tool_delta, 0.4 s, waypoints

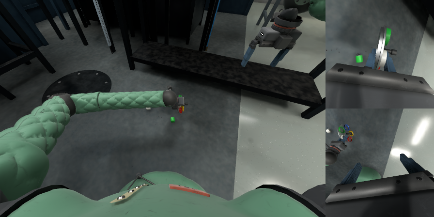R 384 288 451, -2 100 -2, 100 2 0, 110. L 109 652 542, 38 79 48, 92 -33 -19, 22. Base. Head 0 52. Camera 826, 0 79 61, 100 0 0

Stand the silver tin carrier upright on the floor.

R546450574509492500500 L497504500487507468478 B499500500 E500500
